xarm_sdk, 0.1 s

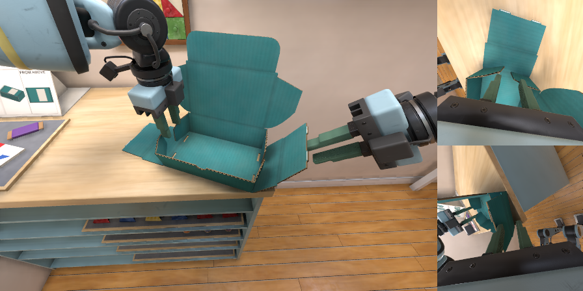R 437 -196 945, 27 65 -71, -26 -66 -71, 26. L 556 94 921, 7 -3 -100, 93 -37 8, 38. Base. Head -3 46. Camera 232 -4 1182, 70 -4 -72, -5 -100 0
right.set_servo_cartesian([436.6, -195.6, 945.3, -135.1, -0.3, -22.2])
right.set_gripper_position(201)
left.set_servo_cartesian([556.4, 93.5, 920.8, 175.6, -0.2, 68.1])
left.set_gripper_position(295)
base.move(0.0, 0.0, 0.0)
head.move(-2.9, 45.8)

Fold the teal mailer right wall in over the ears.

right.set_servo_cartesian([440.1, -188.5, 947.5, -136.8, 0.2, -22.2])
right.set_gripper_position(328)
left.set_servo_cartesian([556.7, 93.6, 919.8, 175.7, -0.2, 68.1])
base.move(0.0, 0.2, 0.0)
